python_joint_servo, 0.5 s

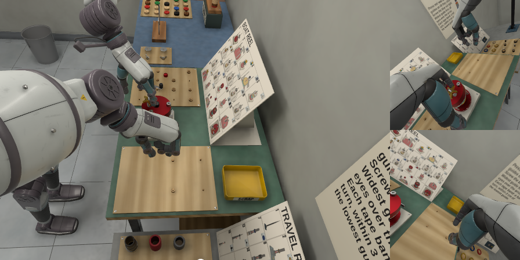R joints 108 57 -124 120 38 -54 87, 623 -235 168, 0 0 -100, 100 -1 0, 11, tips 22 36 153, 23 80 155, 9 55 92. L joints 93 40 -110 123 35 -56 72, 549 5 144, 0 0 -100, -86 51 0, 60, tips 21 -3 153, 21 -113 155, 9 -54 93. Torso joints 558. Base. Camera 643 -603 728, 11 62 -78, 99 -7 8
right.servo_j([1.882, 0.987, -2.171, 2.088, 0.663, -0.948, 1.513])
right.gripper.move(0.011)
right.move_thumb(0.022, 0.036, 0.153)
right.move_index(0.023, 0.080, 0.155)
right.move_middle(0.009, 0.055, 0.092)
left.servo_j([1.624, 0.701, -1.928, 2.138, 0.615, -0.971, 1.262])
left.gripper.move(0.060)
left.move_thumb(0.021, -0.003, 0.153)
left.move_index(0.021, -0.113, 0.155)
left.move_middle(0.009, -0.054, 0.093)
torso.move(0.558)
base.move(0.000, 0.000, 0.000)

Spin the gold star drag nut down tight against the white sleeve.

right.servo_j([1.883, 0.986, -2.171, 2.089, 0.663, -0.949, 1.514])
right.move_thumb(0.021, 0.035, 0.153)
left.servo_j([1.606, 0.730, -1.928, 2.209, 0.573, -1.011, 1.291])
left.gripper.move(0.059)
left.move_index(0.022, -0.111, 0.155)
left.move_middle(0.009, -0.054, 0.092)
